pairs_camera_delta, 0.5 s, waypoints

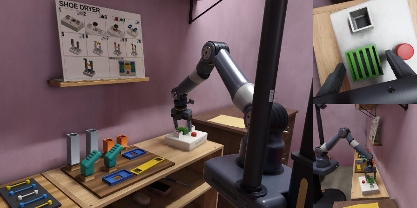R 153 137 1449, 13 89 45, 82 16 -55, 77. Base. Camera 1227, 5 -98 -20

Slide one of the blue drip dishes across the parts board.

position x=-1 y=-12 z=-3 rotation rx=-0.1 ry=+0.0 rz=-0.1 grip=+6 | base forward=+0 left=+0 turn_left=+0.0
